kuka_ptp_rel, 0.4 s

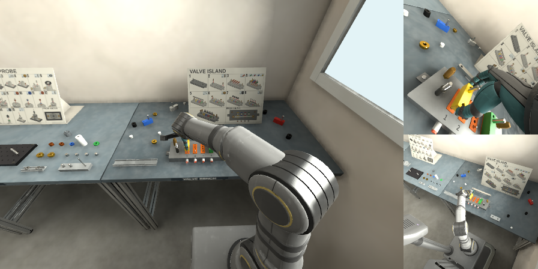R joints -21 6 13 107 -34 40 56, 469 208 74, 0 0 -100, 100 -2 0, 51, tips 12 6 105, 18 70 105, 4 70 105. Torso joints 425. Base. Camera 22 157 551, 72 -2 -69, -3 -100 0

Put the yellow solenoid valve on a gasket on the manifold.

PTP_REL {A1 -0.48, A2 0.90, A3 -0.17, A4 0.83, A5 -1.83, A6 -1.01, A7 2.44}
GRIP(36.3)
SET_thumb({thumb_x 1.6, thumb_y 0.0, thumb_z -0.1})
